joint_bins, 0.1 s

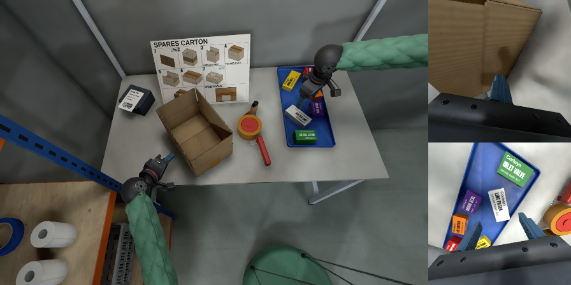R joints 56 62 -82 103 69 -72 35, 689 -406 140, 1 0 -100, -14 99 0, 80. L joints 10 17 -9 91 64 -59 16, 796 177 86, 48 -71 -52, -3 58 -81, 0. Torso joints 916. Base. Camera 414 157 845, 40 -19 -90, -52 -85 -6

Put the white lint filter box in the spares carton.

124 125 127 123 125 131 127 157 128 128 128 128 128 128 128 0 128 128 128 128
